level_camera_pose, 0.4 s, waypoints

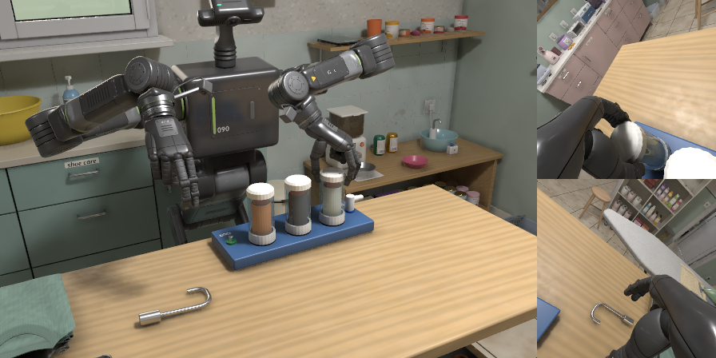R -175 376 857, 0 100 0, 41 0 -91, 90, tips 15 -6 125, 24 99 126, 7 99 126, -10 40 66, -21 39 60. L 134 437 1036, 0 100 0, -97 0 23, 49, tips 15 -11 124, 23 -76 126, 5 -75 126, -10 -43 56, -22 -42 51. Camera 576, -1 39 92, 100 3 0
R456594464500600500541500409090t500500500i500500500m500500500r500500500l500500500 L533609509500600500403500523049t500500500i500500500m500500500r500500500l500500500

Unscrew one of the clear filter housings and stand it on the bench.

L533609508500600500400500503034t505470494i499516497m500514496l501501501
